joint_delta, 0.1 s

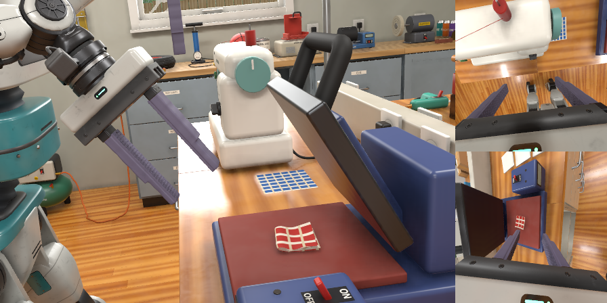R joints 113 96 -107 137 -116 74 -36, 426 -397 150, 58 -10 -81, -79 14 -59, 60. L joints 123 24 -96 89 -60 98 -114, 432 88 287, 0 0 -100, 0 -100 0, 128. Torso joints 371. Camera 433 -945 348, 8 95 -29, 99 -11 -9

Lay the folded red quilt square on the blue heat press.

done
